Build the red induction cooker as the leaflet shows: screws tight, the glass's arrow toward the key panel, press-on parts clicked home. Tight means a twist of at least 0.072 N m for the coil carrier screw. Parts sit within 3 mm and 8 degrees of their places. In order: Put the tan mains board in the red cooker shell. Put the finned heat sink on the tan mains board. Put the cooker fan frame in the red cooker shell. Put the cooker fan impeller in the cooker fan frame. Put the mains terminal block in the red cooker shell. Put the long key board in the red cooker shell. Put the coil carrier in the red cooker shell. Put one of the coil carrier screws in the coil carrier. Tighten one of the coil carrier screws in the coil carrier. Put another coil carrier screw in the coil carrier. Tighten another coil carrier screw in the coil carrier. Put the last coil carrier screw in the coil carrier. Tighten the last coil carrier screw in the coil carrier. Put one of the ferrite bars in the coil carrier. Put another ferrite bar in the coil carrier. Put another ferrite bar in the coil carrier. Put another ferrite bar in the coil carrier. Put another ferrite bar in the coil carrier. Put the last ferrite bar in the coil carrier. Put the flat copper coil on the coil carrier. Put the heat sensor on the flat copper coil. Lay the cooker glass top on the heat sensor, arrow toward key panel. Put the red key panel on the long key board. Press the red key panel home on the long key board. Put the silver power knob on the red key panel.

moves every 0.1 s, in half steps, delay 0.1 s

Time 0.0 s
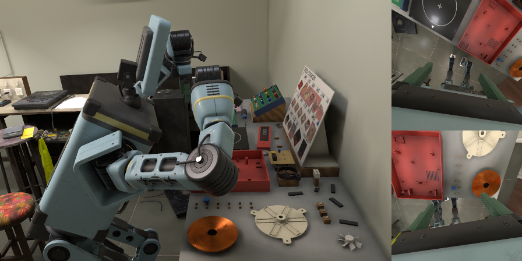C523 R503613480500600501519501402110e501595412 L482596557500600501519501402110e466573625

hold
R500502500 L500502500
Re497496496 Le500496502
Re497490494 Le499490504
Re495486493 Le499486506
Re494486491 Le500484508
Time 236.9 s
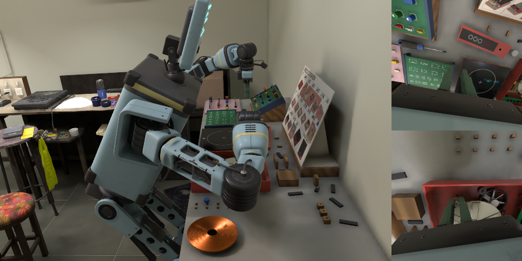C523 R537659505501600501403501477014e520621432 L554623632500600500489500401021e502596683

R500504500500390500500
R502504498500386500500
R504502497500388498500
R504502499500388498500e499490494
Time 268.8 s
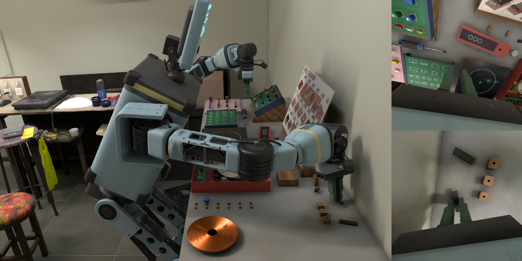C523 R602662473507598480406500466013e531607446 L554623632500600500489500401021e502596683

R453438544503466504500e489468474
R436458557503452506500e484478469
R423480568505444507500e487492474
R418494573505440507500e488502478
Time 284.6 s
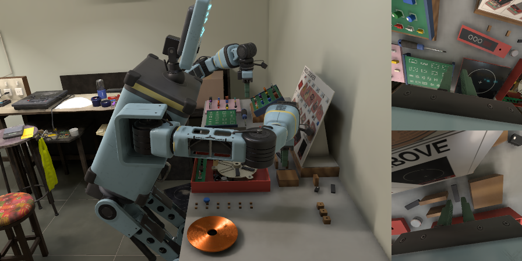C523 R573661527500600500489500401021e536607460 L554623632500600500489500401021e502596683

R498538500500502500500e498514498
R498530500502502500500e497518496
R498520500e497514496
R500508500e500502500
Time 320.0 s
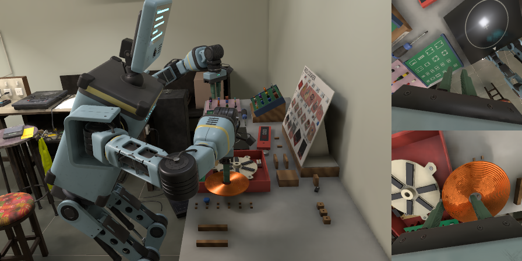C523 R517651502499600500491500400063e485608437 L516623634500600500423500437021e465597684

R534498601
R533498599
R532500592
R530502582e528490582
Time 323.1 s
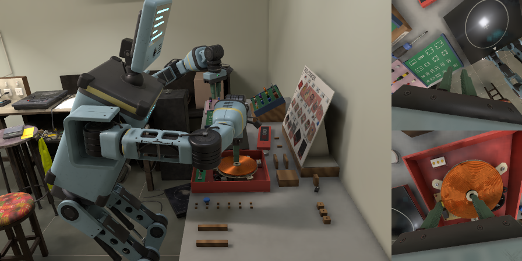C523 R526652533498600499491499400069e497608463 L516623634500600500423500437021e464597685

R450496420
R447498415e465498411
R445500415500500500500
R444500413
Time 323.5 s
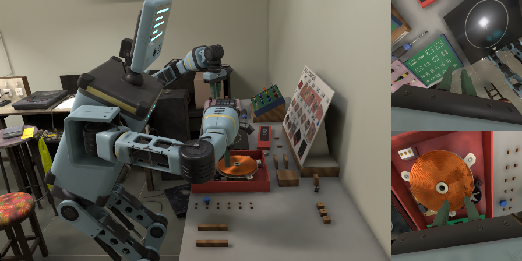C523 R515651515499600499491499400035e489608444 L516623634500600500423500437021e465597684

R444498413
R444500413
R447500415500502500500
R450502418
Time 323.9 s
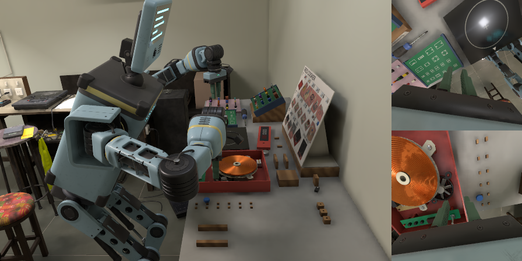C523 R503651496500600500490500400035e476609425 L516623634500600500423500437021e464597684

R456510431
R465518448
R482526471e467504476
R494530489e486504490
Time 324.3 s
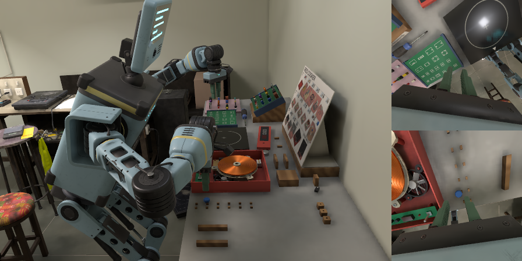C523 R496655485500600499490499401035e464610416 L516623634500600500423500437021e464597684

R498520498
hold
hold
R502508500
R502520502
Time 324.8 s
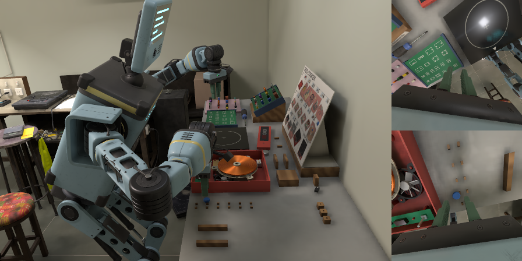C523 R496657484500600499490499401035e464611415 L516623634500600500423500437021e465597684

R502530502502498500500
R502534500
R500528498
R500520500
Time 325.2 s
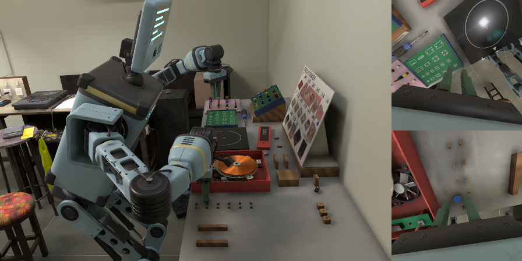C523 R496664484500600500491500400035e463614415 L516623634500600500423500437021e465597684

hold
R502504500
hold
R500500500500500500465
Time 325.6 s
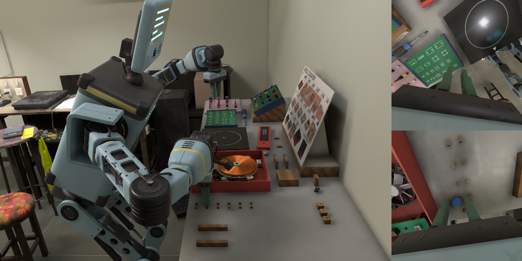C523 R497666484500600500491500400035e463614415 L516623634500600500423500437021e465597684

hold
hold
hold
hold
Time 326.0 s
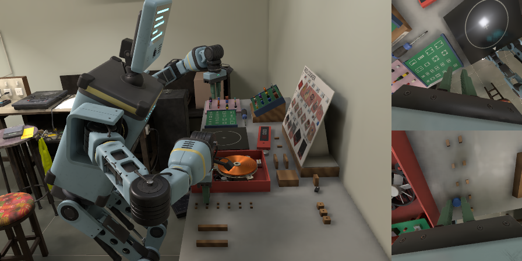C523 R497666485500600500491500400020e463614415 L516623634500600500423500437021e465597684

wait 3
R500482500
R502462502
R511440514
R522430528
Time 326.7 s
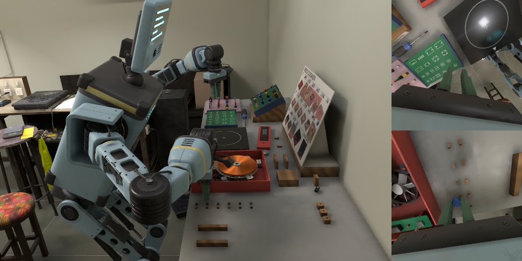C523 R497660485500600500491500400020e465612416 L516623634500600500423500437021e465597684

R538440550
R552458569e573478561
R561478582e575484573
R565492585
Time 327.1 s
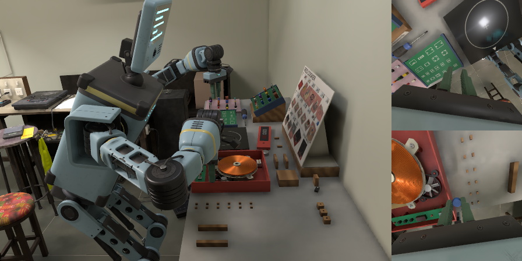C523 R506649497500600500491500400020e479607429 L516623634500600500423500437021e465597684

R565500585
R565502585
R560502580
R554504571
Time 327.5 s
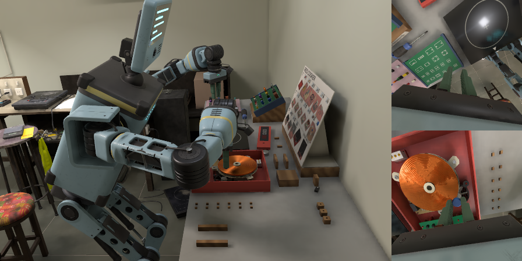C523 R520648515499600500491500400020e492607447 L516623634500600500423500437021e464597684

R541506553
R527508534
R515506515
R505502505500500498500
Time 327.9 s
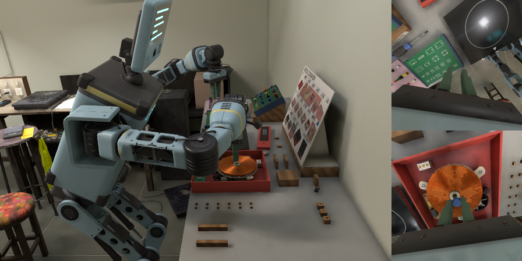C523 R527649525499600500491500400020e495607457 L516623634500600500423500437021e464597684

hold
hold
R500508498
R500516498e499500496
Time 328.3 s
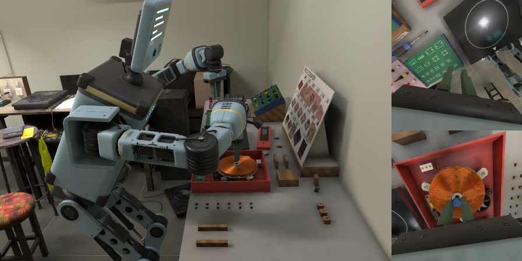C523 R528649526500600500491500400020e495607457 L516623634500600500423500437021e464597684

R500518498
R500512498
hold
R500502500
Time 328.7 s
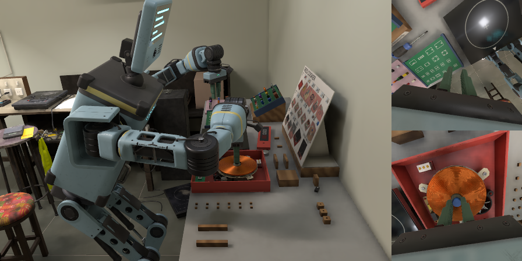C523 R527652525500600500491500400020e495608456 L516623634500600500423500436021e465597684

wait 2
R500508500
R500514500
R500518500
R500514500
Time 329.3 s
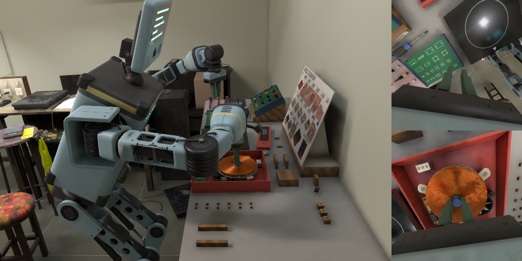C523 R528654525501600500491500400020e495609456 L516623634500600500423500437021e465597684

hold
hold
R498512500500500502500
hold
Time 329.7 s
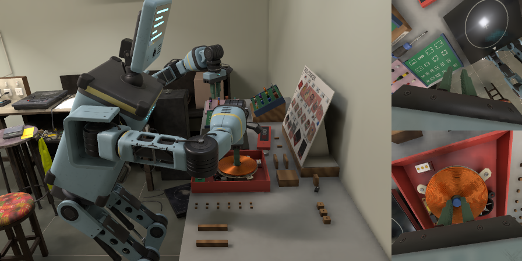C523 R528654525501600500491500400020e495609456 L516623634500600500423500437021e465597684

hold
R498508500
R498502500500500502515
R498502500500500502508
hold
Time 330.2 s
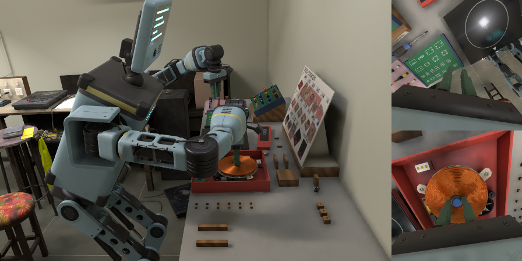C523 R527654525500600500491500400035e495609456 L516623634500600500423500437021e465597684

hold
hold
hold
R500482502500498500500 L504512499500510500540
R499468506500492498500 L509528496500522500540
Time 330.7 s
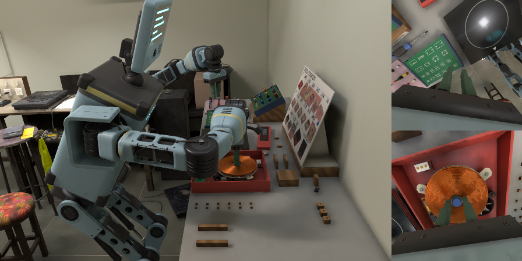C523 R527654525500600501491500400028e495609456 L516623634500600500422500437021e465597684

R496470523500472498500 L517546493500536500540
R492482542500450500540 L523562492500548500540
R488490553500438502540 L527574491500558500529
R488494555500434500540 L526576489500560500500
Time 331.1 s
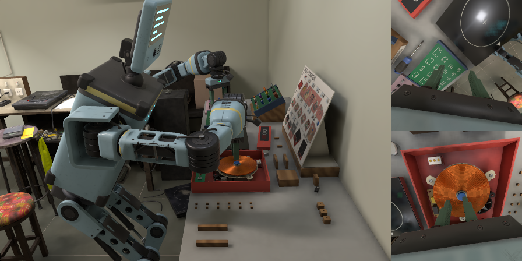C523 R526649532500600501517501401038e497606462 L520634632500600500407500463072e466601684

R489496557500432500535e511488547 L524574489500558498500
R487498558500430500500 L523568492500552498500
R486500556500432500500 L517552493500538498500
R486502556500432500500 L511536494500524500500
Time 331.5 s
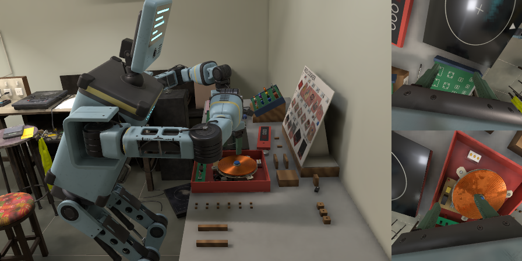C523 R523648544500600500563500422080e499605473 L525649630500600500400500503080e469605682

R489502557500432500500 L506516497500512500500
R488504555500432500500
R488506553500436500500 L498500502
R489510549500442500500e500494543
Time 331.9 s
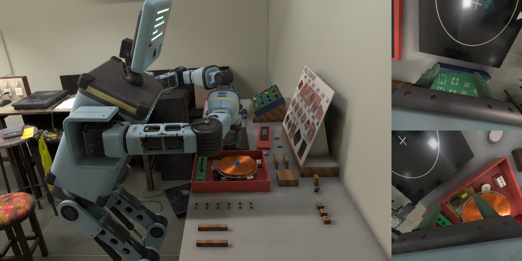C523 R521649556500600500593500463080e500605484 L526652630500600500401500511080e469606682

R493516536500458500500 L500500500
R496518519502476498500
R497514507502490500500
R498506502500496500500
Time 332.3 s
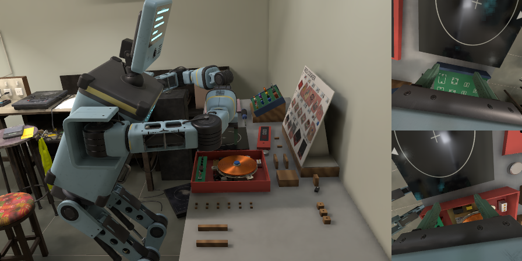C523 R519652562500600500599500489080e500605488 L526652630500600500401500510080e469606682

hold
hold
R496510501 L493510495
R493520503 L486520492e491498506
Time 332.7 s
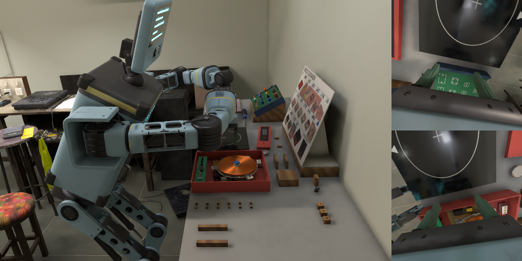C523 R519652563500600500599500490080e500606488 L526652630500600500401500510080e469606682

R493530503 L489528494
R496532503 L496532499
R500534500 L500536498
R500532500 L502534500
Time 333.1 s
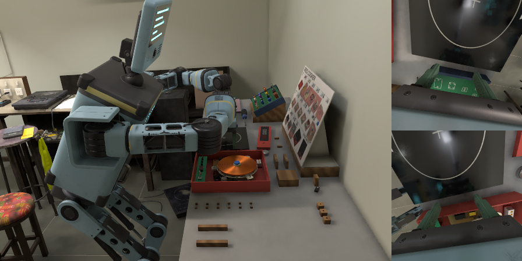C523 R518659563500600500599500490080e500609489 L524659629500600500401500510080e468607682

R501524504 L499524496
R502512508 L498514492
R502504510 L498506490
R502502512 L498504490
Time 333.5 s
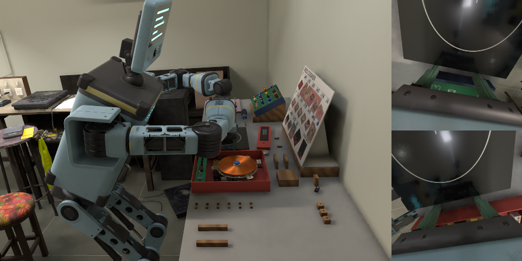C523 R518663564500600500599500490080e499611490 L524663628500600500400500510080e469608682

L498502488
hold
hold
R502484512 L498486488
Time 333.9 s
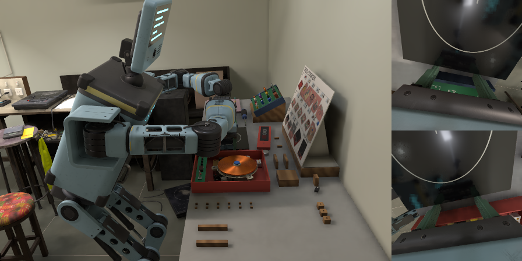C523 R518663564500600498600500490080e499611490 L524663628500600501400500510080e469608682

R502464512 L498466488
R502440508 L499440484
R500426500 L499426476
R503424483e502460477 L500426459
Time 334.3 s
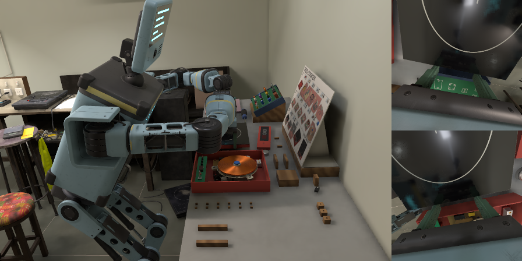C523 R518653563500600498600500491080e500606490 L524653627500600502400500510080e470606681

R505432464e503462461 L503436440
R506450446e501476443 L505452422e552486465
R505468432e499490429 L505468407e561490456
R508478423 L507480399e563494449
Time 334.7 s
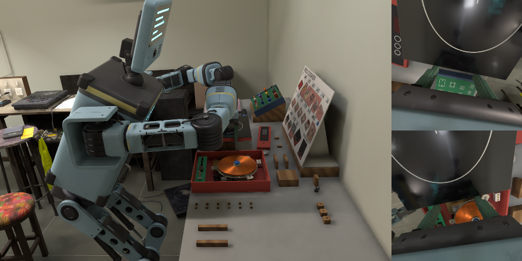C523 R519643550500600498600500491080e500601478 L526643614500600502400500510080e480603675

R507488419 L506492395e564500443
R507494419 L506494395e562500439
R507496419 L506496395e559500436
R507494419 L508494393e557498428
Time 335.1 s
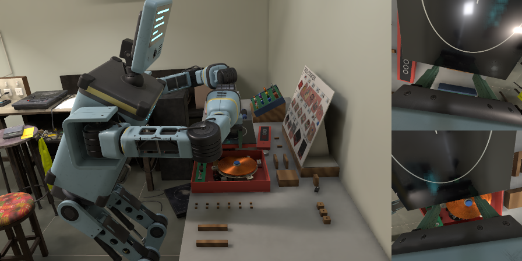C523 R521642531500600498600499491080e497602460 L527643595499600502400499510080e493603662

R507494419504502501500 L506494395e553498425
R507494419 L506494395e548498421
R507496419 L506496395e544498420
R508498423 L507500397e538498421
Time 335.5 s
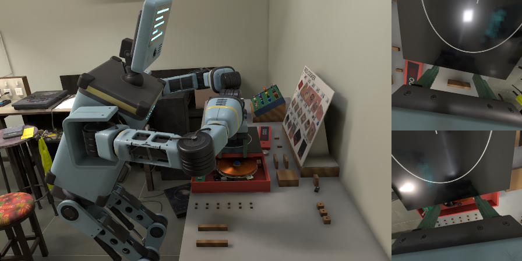C523 R523642511500600498600499490080e490602444 L529642575499600502400499510080e504603646

R506504427 L506504403
R505514440 L504514414
R503526453 L502528428
R501532475 L501532451
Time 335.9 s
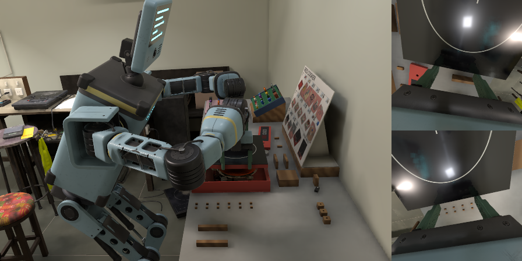C523 R524646495500600498600500490080e483605433 L530647560499600503401499510080e509604632

R501530496 L501530471
R500516508 L497516484
hold
hold
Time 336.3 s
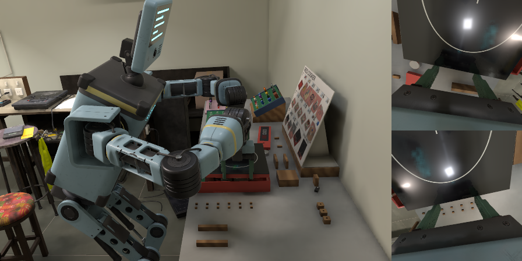C523 R524651493500600498600500490080e481607431 L530651558499600502401499510080e509607630

hold
R500496512
R500498512 L500498488
R504504509 L499504486494498499500
R505510507504498501500 L499512482
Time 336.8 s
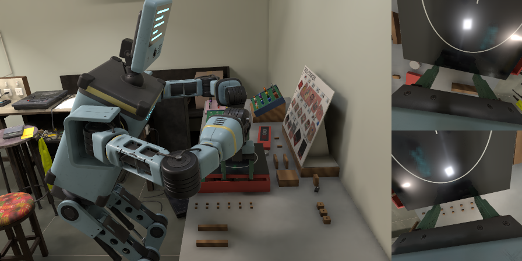C523 R525652493500600498600500490080e481608431 L531652557499600502401499510080e509607630

R503514507 L499516484
R500514510 L497514486
hold
hold
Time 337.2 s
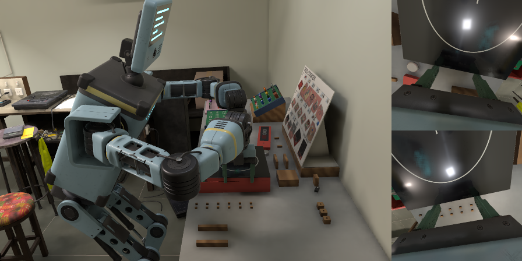C523 R525655493500600498600500491080e481609431 L531655557500600501400500509080e509609630

L497500486
hold
R500500510 L497500486
R500502510 L497504486
R500506510 L497508486
R500510510 L497512486
R500514510 L497514486
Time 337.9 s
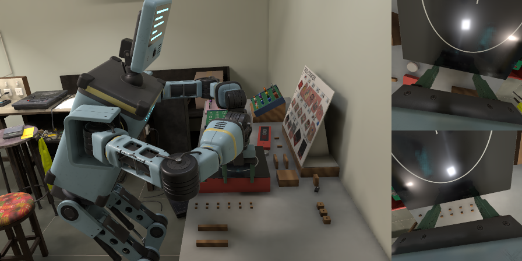C523 R525655493500600499600500491080e481609431 L531655557500600501400500509080e509609630

hold
L497514486
R500512510502500500500
hold
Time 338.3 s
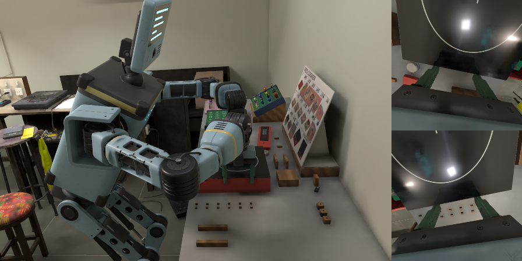C523 R525656493500600499600500491080e481610431 L531656557500600501400500509080e509610630

L498510488
R499504504 L497506494
R500500498 L498500500
R498486492 L499488504
R498474488 L500474508
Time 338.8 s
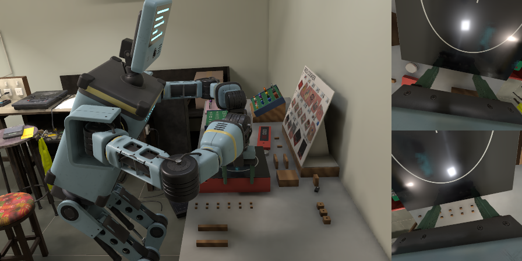C523 R525656492500600500600500491080e480610430 L531656557500600500400500510080e509610631

R498470492 L502470508e500478508
R499476496 L501476506
R500486498 L501486504
hold
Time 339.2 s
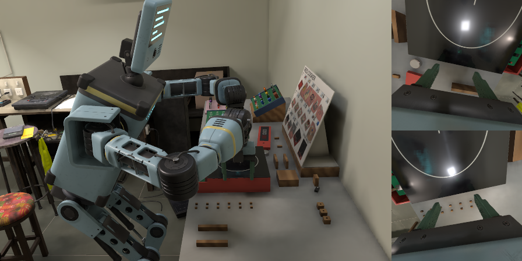C523 R525650491500600500600500491080e480607429 L531650558500600499400500509080e509606633

hold
hold
R493494487500506500500 L512500512500500500493
R484484472500514500500 L528502527500502500500
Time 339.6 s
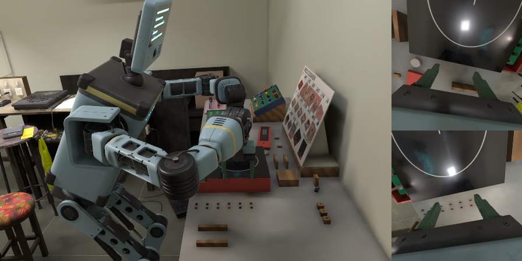C523 R524649490500600500599500489080e479607429 L531650559500600499400500509073e508606633

R472472452500524500500e464478460 L544502547500506500500
R464462438500530500500e452476452 L557502562500508500500
R457456425500536500500e441480448 L569502572500508500500
R454454421500538500500e433482446 L574502575500508498500
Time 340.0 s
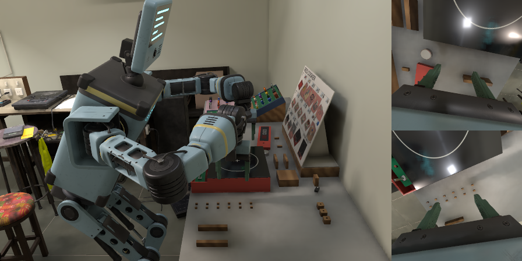C523 R517642477501600500595499468080e469603419 L543650572499600499401500514073e506606639

R452456422500538502500e432480452 L572504576502508498500
R452454420500540502500 L572504578502508500500
R454452419500540500500 L572504576500508500500
R454456421500538500500 L567508573500506500500
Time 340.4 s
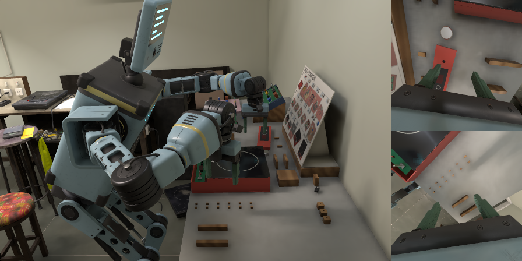C523 R507632460501600500581500442080e453599409 L559651588499600499402499521073e505605643

R455458427500536502500 L562512566502506498500
R460460432500532502500 L556520556502506498500
R472470448498524502500 L535526536
R481480465498516500500 L518528519500502500500
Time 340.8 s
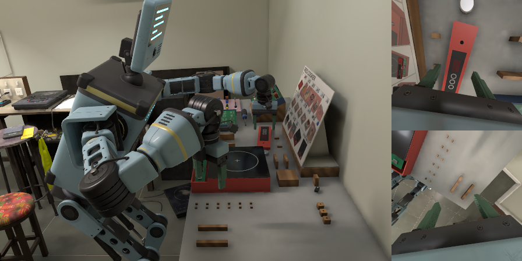C523 R498624446500600500566500425080e440598404 L570655600500600500403500524073e505606642

R491490483500508500500 L507520507
hold
hold
hold
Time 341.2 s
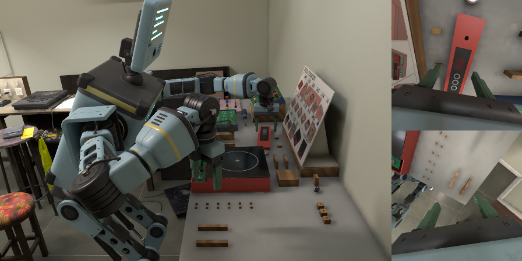C523 R497622444500600500563500422080e438597403 L571657600500600500403500525073e505607641

L494514503
L489530506502498498500
L491538506
L494534503
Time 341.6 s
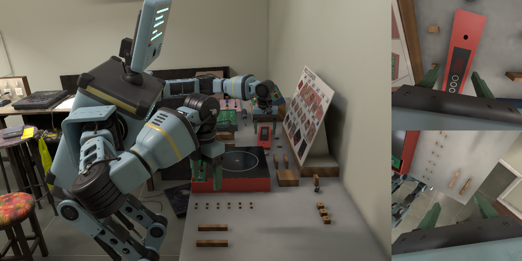C523 R497622444500600500563500422080e438597403 L570662601501600500403501524073e504610644

L498520500
hold
hold
L500500500500500500460
L500500500500500500460
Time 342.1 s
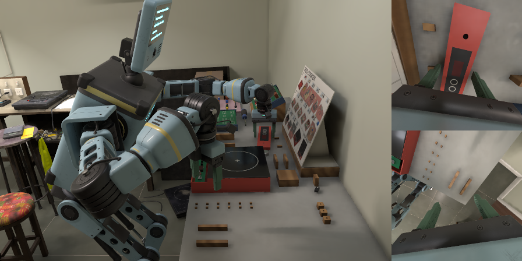C523 R497622444500600500563500422080e439597403 L569665601501600500403501524072e504611644

L500500500500500500460
L500500500500500502490
L500500500500500500490
L500500500500500500490e500492502
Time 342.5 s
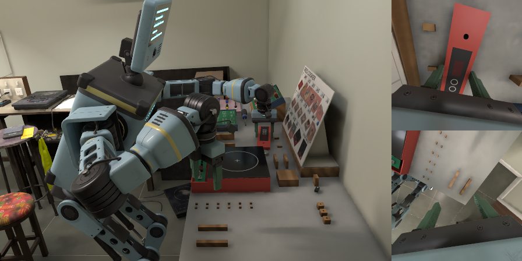C523 R497622444500600500563500422080e439597403 L569665601500600500403500524059e504611644

hold
hold
hold
hold
hold
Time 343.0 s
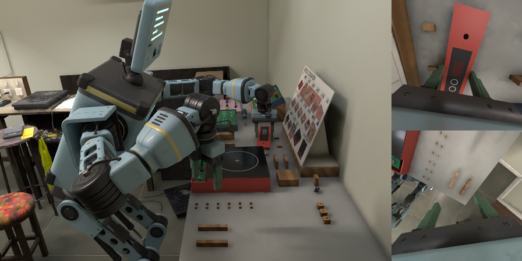C523 R497622444500600500563500422080e439597403 L569665601500600500403500524059e504610644

L500484500
L498464500
L495438493
L487426484500498500500
L471426467
